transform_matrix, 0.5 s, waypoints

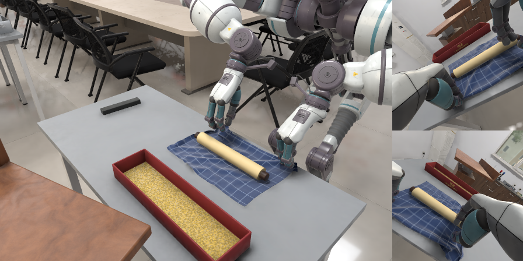R 700 10 851, 1 1 -100, 100 8 2, 18, tips 22 39 153, 30 77 154, 6 79 154. L 658 224 808, 0 0 -100, -100 -6 0, 0, tips 19 -49 154, 29 -63 155, 5 -60 154. Base. Camera 1303 580 1363, -54 -64 -55, -76 65 -2
right matrix: -0.080 0.997 0.015 0.700 0.997 0.080 0.006 0.010 0.005 0.015 -1.000 0.851; gripper: 0.018; thumb: 0.022 0.039 0.153; index: 0.030 0.077 0.154; middle: 0.006 0.079 0.154
left matrix: 0.065 -0.998 -0.001 0.658 -0.998 -0.065 -0.004 0.224 0.004 0.001 -1.000 0.808; gripper: 0.000; thumb: 0.019 -0.049 0.154; index: 0.029 -0.063 0.155; middle: 0.005 -0.060 0.154
base: 0.000 0.000 0.000

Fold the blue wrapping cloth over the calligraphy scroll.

right matrix: -0.090 0.996 0.012 0.671 0.996 0.090 0.005 -0.012 0.004 0.013 -1.000 0.827; gripper: 0.022; thumb: 0.022 0.037 0.153; index: 0.030 0.080 0.154; middle: 0.006 0.080 0.154
left matrix: 0.065 -0.998 -0.002 0.659 -0.998 -0.065 -0.004 0.224 0.004 0.002 -1.000 0.807; thumb: 0.025 -0.081 0.141; index: 0.028 -0.042 0.145; middle: 0.007 -0.052 0.150
